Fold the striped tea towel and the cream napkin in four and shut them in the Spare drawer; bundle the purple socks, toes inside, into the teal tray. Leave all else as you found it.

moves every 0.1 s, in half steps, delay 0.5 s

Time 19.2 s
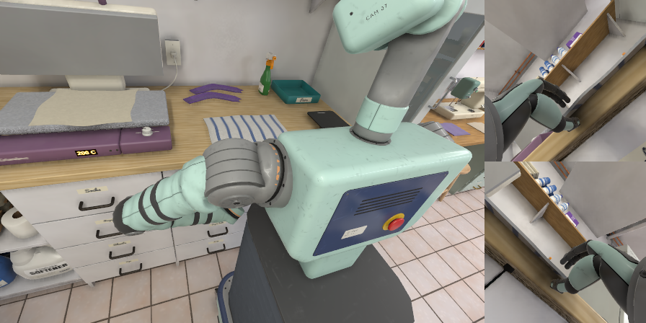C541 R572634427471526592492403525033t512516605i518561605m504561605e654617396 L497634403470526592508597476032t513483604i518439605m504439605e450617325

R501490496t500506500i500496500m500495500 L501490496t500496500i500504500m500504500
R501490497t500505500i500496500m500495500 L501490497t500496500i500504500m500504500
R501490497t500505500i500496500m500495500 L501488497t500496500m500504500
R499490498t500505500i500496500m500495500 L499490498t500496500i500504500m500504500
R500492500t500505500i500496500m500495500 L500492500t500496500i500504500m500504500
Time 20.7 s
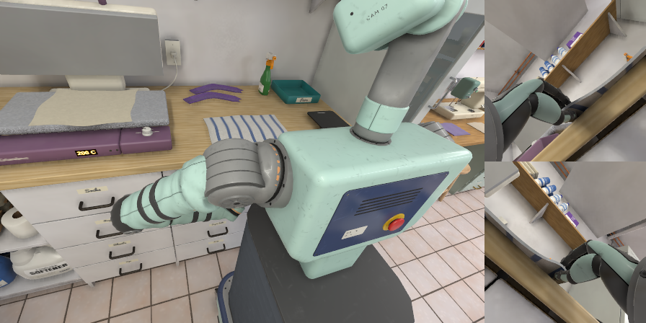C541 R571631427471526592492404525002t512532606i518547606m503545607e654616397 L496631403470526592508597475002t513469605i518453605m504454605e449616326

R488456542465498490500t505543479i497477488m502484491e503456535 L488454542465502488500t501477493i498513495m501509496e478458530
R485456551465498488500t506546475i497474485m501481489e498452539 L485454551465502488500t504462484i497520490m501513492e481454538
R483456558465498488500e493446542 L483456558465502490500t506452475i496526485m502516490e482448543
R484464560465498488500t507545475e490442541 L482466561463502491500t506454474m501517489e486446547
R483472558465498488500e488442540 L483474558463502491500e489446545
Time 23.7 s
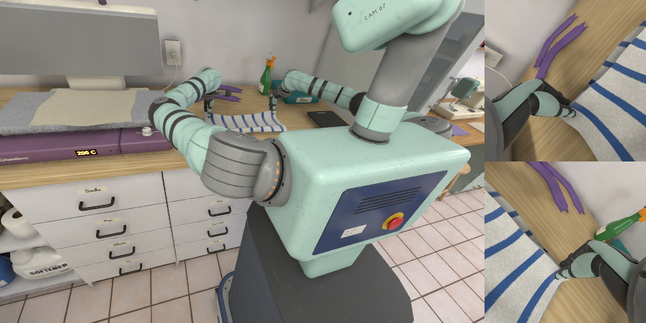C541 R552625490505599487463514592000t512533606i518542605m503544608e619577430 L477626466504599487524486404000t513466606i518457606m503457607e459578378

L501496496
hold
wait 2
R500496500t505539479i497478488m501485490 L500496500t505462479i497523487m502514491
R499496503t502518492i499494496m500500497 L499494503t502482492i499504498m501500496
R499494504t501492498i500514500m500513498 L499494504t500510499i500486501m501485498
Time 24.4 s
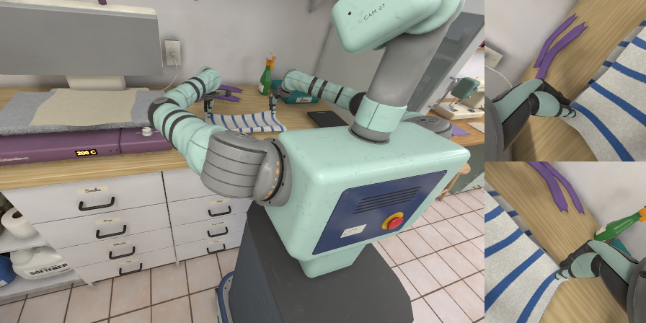C541 R552625490505599487463514592000t512533606i518542605m503544608e619577430 L477625466503599487524486404000t513466606i518457606m503457607e458578377

R499494504t500484499i500520500m500516499 L499494504t500519499i500482500m501482499
R499494503t501478498i500521499m500515498 L499494504t500524499i499480499m501484499
R499490503t500483499i500513499m500511498 L499492503t499516499i499488498m500489499
R499478503504500501500t500493500i500504500m500505499 L499480503503500501500t499506500i500496499m500495500
R500466500507500502500 L500466500507502502500m500498500
R504456486509496503500 L507452489509504501500t500499500i500501500
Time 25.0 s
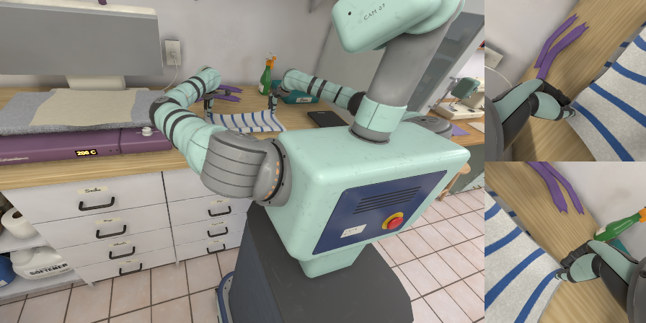C541 R551625491505599487463514592011t513529605i518552606m503554606e618577430 L477625467504599487524486404012t513471605i518447607m503446605e460578378

R505448469512492505500i500499500 L515446474513506502500m500501500
R508454441515486508500 L525452448520512502500
R513464416518482511500 L534464424521520501500
R515468403519480513500 L541468413521522501500
R516472405518478511500 L541472413521520501500
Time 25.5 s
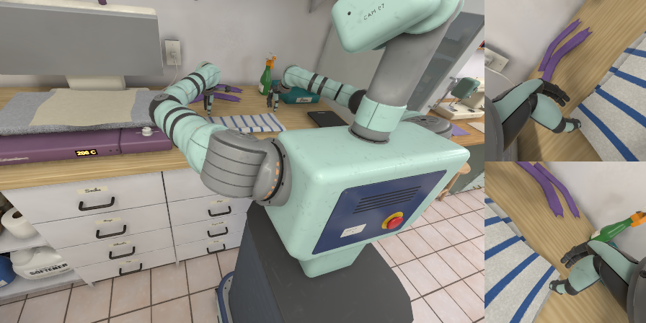C541 R551619492504600492462509592037t513514605i518564606m503564605e620575431 L477619468502600490522490403037t512485605i518436605m504436605e458575378

R512476420515480508500 L535476426517518501500
R508482439511486507500 L527482445513516500500
R504490465506492504500 L514490470506508500500e488494481
L505498490
R501498497
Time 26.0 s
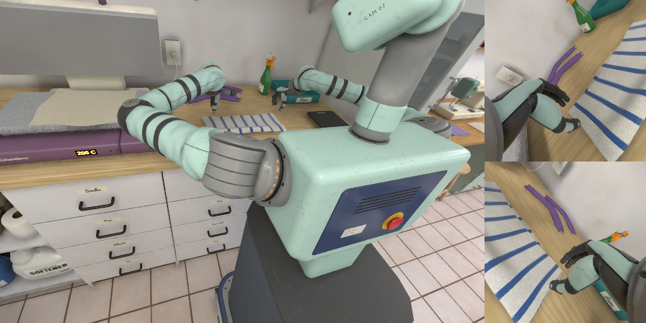C541 R554609471494599510448488584037t513515605i518564605m503564605e641574427 L486609450499599511506511401036t513485604i518436605m504437605e443575362

hold
hold
hold
hold
hold
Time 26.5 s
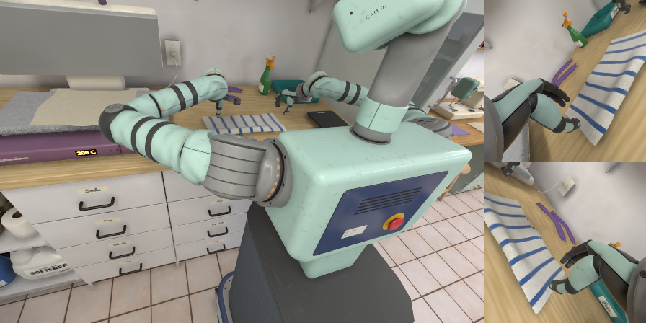C541 R555607463490598515442482580037t513515605i518564605m503564605e647574425 L490607443500598517500517402036t513485604i518436605m504437605e440575356

hold
R493514523505514503500 L504514526508508499500
R487532550508528504500 L509532554514516498500
R486540561510532505500 L510540564516518497500
R486540561512532505500 L510538564516518499500
R486540561512532505500 L509536562516518499500
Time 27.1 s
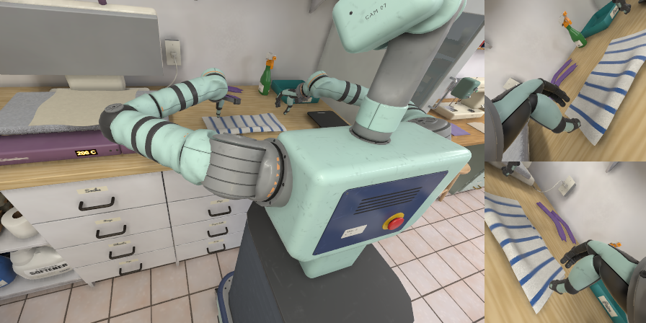C541 R555607463490598515442482580037t513515605i518564605m503564605e647574425 L490607442500599517500517401036t513485604i518436605m504437605e440575356

R488538554514530506500e449530506 L510538556518518498500
R493542530516520505500 L506544532520512498500
R498544507518508505500 L502546508518504496500
R501538496 L501538496512500498500
R502528493 L501528497
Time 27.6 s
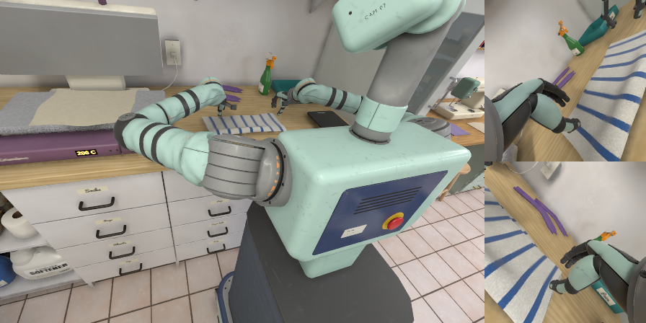C541 R552616478491597524465475590037t513515605i518564605m503564605e635584426 L492616458505596528486528405036t513485604i518436605m504437605e446585362

R502514487503500501500 L496514508502500499500
R501504479 L492504520502502499500
R501502470500498500500 L489500531502502499500
R500500462500498500500t500496500 L488500540504502499500
R500500454502498499500t500495500 L494500546504502499500t499501500
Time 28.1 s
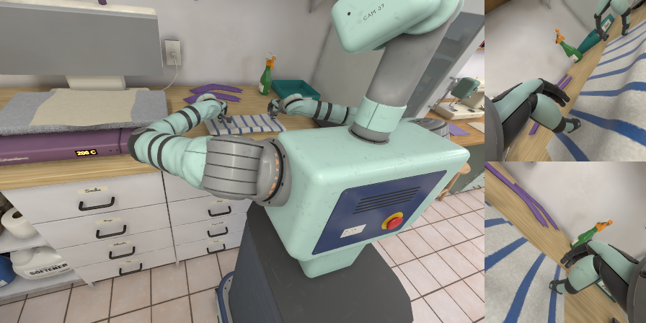C541 R550628484491593535477464590036t513515605i518564605m503564605e632591425 L493627464509591540480541411036t513485604i518436605m504437605e450595361

R501500449503498501500t500494500e510512493 L502500552504502499500
R501498445504498501500 L512498557506504500500
R502500441504498501500t500494501 L523498558506504500500t499502501
R503500438507498502500t500494501 L537498557506504498500
R503498436509498501500t500493501 L551498555506504498500t500503501
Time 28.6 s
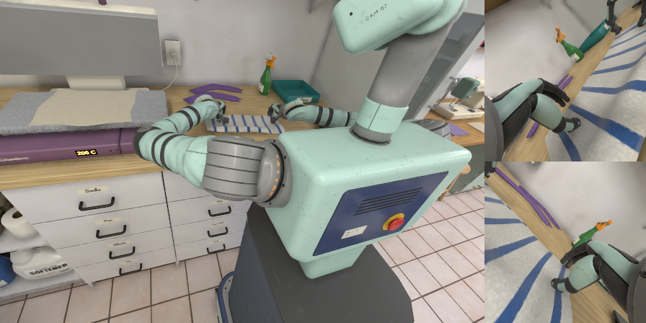C541 R550628476490593537476462589033t513518604i518564605m503564605e634595423 L490628472510590542479543412035t513484604i518436605m504437605e453591367

R502498434509498503500e505526484 L566498548506502500500
R502500434509498503500e505526482 L578498540508502499500e581494543
R503500436511498503500t500493500e501530479 L588500531508504498500e581498535
R503500436513498502500e499532477 L593500521506504498500
R501500439514498504500t500492500e499532477 L595500509506502498500t502502500
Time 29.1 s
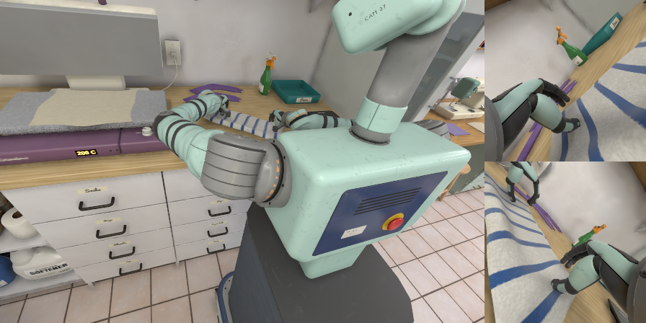C541 R551628461488590542475457587034t513517604i518564605m503564605e637601419 L496628488513589545476547415035t512484605i518436605m504437605e466586381

R501500443514498504500e497530478 L594500499506502498500
R501498449512500505500e498528480 L583500490504504499500t503503500
R502498453511500503500t500492501 L568500482504502499500t503503500
R500500460511500503500 L541500476504502499500
R500498468511500503500 L513498475504502499500t503504500
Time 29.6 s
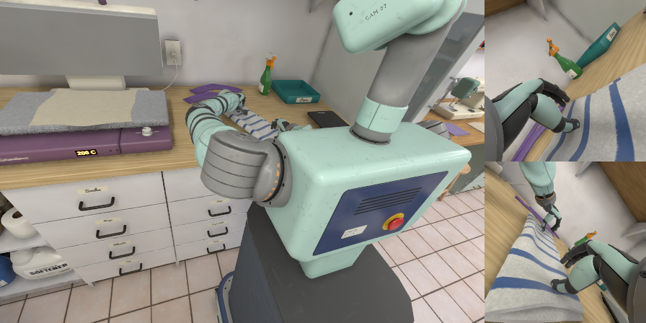C541 R551627445484584551475446581035t513516604i518564605m503564605e638609413 L518627497516586548473551418035t511485605i518436605m504437605e486587389

R501488479518500505500 L501484483t503505501
R503476482528500508500 L497470490
R509476463533500510500t501494500e502506493 L485456486496500501500
R516484440535500510500t501500500e503514484 L469448474490498503500t499499500
R520500431535500510500t500505500e506524473 L449450460485498505500t498497499
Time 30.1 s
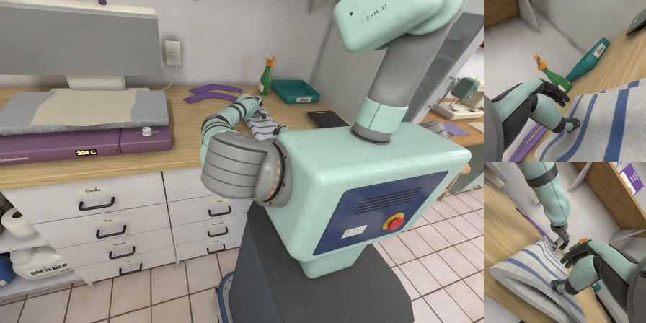C541 R552627433480577561477436574036t512515604i518564605m503564605e638616408 L535628494518584551472554421034t512483604i518436605m504437605e490595387

R520520431535500510500t500506500e506528467 L430456447479498507500
R512544452534502508500e501524470 L423460443475498508500t499498500
R503558478532500509500e494520475 L423460443473500509500
R499548503525500507500e494512487 L423460445473500509500
R497526516516500505500e492504501 L426462446473498509500
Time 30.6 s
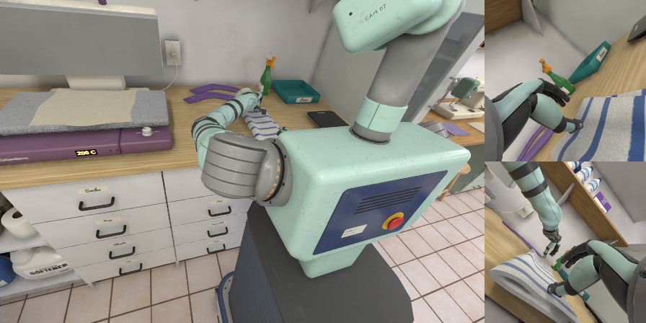C541 R554622423475557578483418554042t513509605i518564605m503564605e639619403 L530618490516587547472550418038t514488605i518436605m504437605e479592384

R495506523512500505500 L437466453477498507500
R493496523 L452472463481498506500
R497494516502500499500 L474482479
R499496504 L493492492
hold
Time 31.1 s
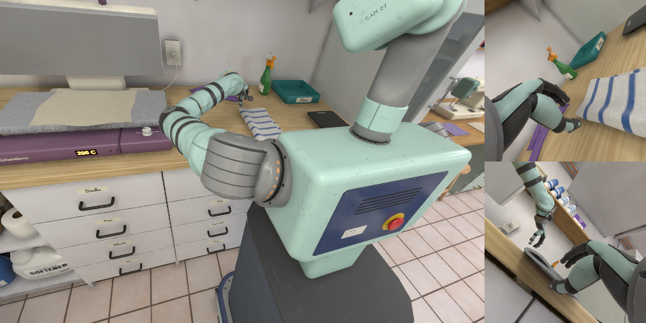C541 R556633417471531591491405529037t513514605i518564605m503564605e638624398 L509608474508596528470529409036t513485605i518436605m504437605e460581377

hold
hold
hold
hold
R500498500
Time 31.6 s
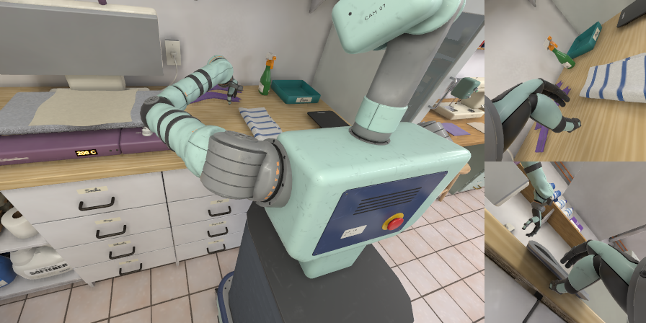C541 R555633421471526592492404525037t513514605i518564605m503564605e637623400 L501604467505598517471518406036t513485605i518436605m504437605e455577375

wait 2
R501498497
hold
R501496497t500505500i500495500m500495500
R501492497
R501490497t500506500i500495500m500495500
R501490497t499506500i500495500m500495500
R501490497t499506500i500495500m500495500
R501490497t500506500i500494500m500495500
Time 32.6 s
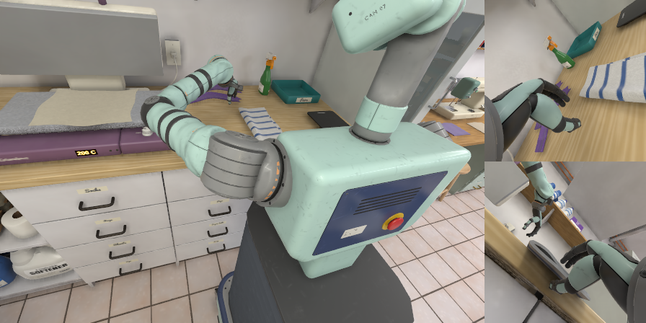C541 R555633421471526592492404525035t513515605i518563605m503563605e637623400 L501604467505598517471518406036t513485605i518436605m504437605e455577375

R501490497t500506500i500494500m500495500
Rt500506500i500494500m500495500
Rt500506500i500494500m500495500
R500498500t500506500i500494500m500495500
R499496503t500507500i500494500m500495500
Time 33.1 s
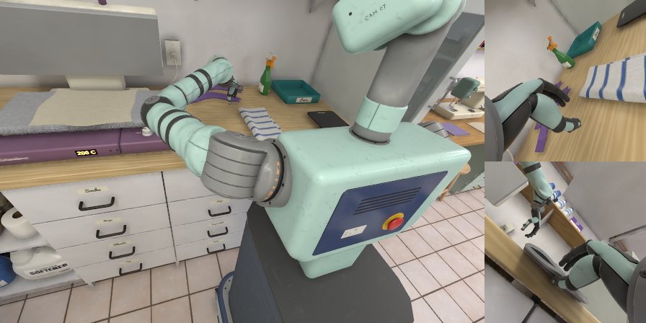C541 R555631421471527592492404525018t513524605i518554606m503555605e637623400 L501604467505598517471518406036t513485605i518436605m504437605e455577375

R499496504t500508499i500493499m500495500
Rt500509499i500492498m500494500
R501498502t500506498i499495498m500494499
R500492506496500499500i499496499m500493499
R499482509486500496500t500509498i499495499m500497499
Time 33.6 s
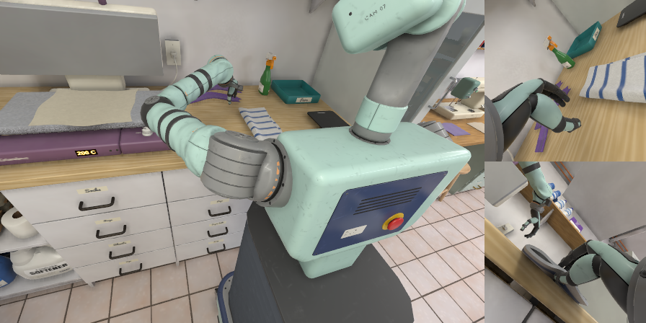C541 R555630422471526592492404525005t513530606i518548606m503548606e637622400 L501604467505598517471518406036t513485605i518436605m504437605e455577375

R495472516479500494500t502523492i499487495m501494496
R491462526472500492500t504537483i498479489m501490493e501472529
R488450540467498490500t506546475i497473485m501485491e500462538
R484440554465498490500t506545475m501486492e500456544
R480436567467498490500e493448549
